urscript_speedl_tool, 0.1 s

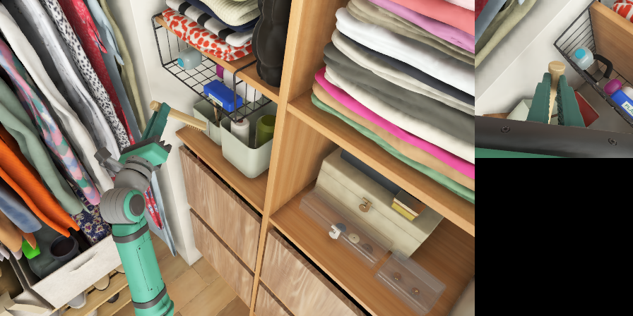R -183 581 659, 18 -12 98, 77 -60 -21, 11. Camera 797, 1 76 65, 100 -1 0

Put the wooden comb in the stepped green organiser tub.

speedl(in_tool([0.021, -0.015, 0.038, -0.33, 0.30, 0.08]), a=5)
rq_move(255)
